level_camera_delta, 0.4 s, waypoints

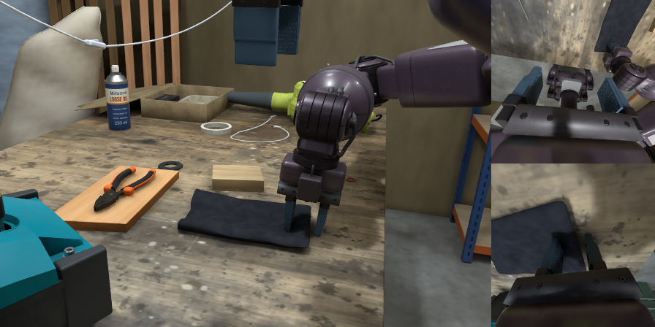R 102 329 624, -9 100 1, 97 9 -24, 38. L 26 43 460, 0 100 0, 29 0 96, 94. Camera 344, 1 35 94, 100 -2 0

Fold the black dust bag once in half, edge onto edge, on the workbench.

R487501503499500501473 L499500500
